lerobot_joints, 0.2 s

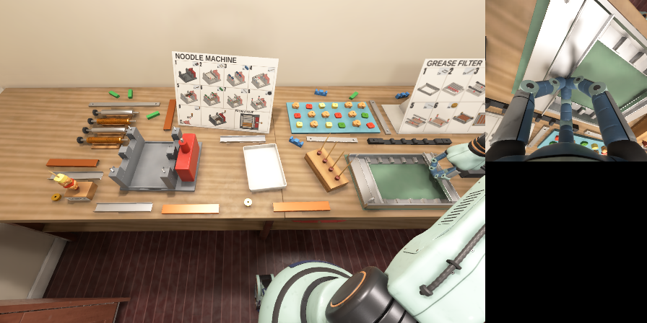R joints 52 57 65 5 58 -145, 398 -499 53, 0 3 -100, -1 100 3, 0, tips 0 -9 144, 5 3 144, -5 3 144. Torso joints 321. Base. Head 0 57. Camera 38 210 696, 54 0 -84, 0 -100 0
{"j1.pos": 51.5, "j2.pos": 56.6, "j3.pos": 64.9, "j4.pos": 4.9, "j5.pos": 57.6, "j6.pos": -144.9, "grip.pos": 0, "thumb_x.pos": 0.0, "thumb_y.pos": -8.8, "thumb_z.pos": 143.6, "index_x.pos": 4.5, "index_y.pos": 3.2, "index_z.pos": 144.1, "middle_x.pos": -5.3, "middle_y.pos": 3.2, "middle_z.pos": 143.8, "t1.pos": 321.3, "forward.pos": 0.0, "left.pos": 0.0, "turn_left.pos": 0.0, "pan.pos": 0.1, "tilt.pos": 57.4}

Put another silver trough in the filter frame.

{"j1.pos": 51.4, "j2.pos": 57.9, "j3.pos": 65.0, "j4.pos": 5.0, "j5.pos": 56.3, "j6.pos": -144.9, "grip.pos": 16, "thumb_x.pos": 0.0, "thumb_y.pos": 11.0, "thumb_z.pos": 130.9, "index_x.pos": -21.3, "index_y.pos": -12.7, "index_z.pos": 121.1, "middle_x.pos": 19.7, "middle_y.pos": -11.7, "middle_z.pos": 121.8, "t1.pos": 321.2, "forward.pos": 0.2, "left.pos": -0.1, "turn_left.pos": 0.0, "pan.pos": 0.1, "tilt.pos": 57.4}
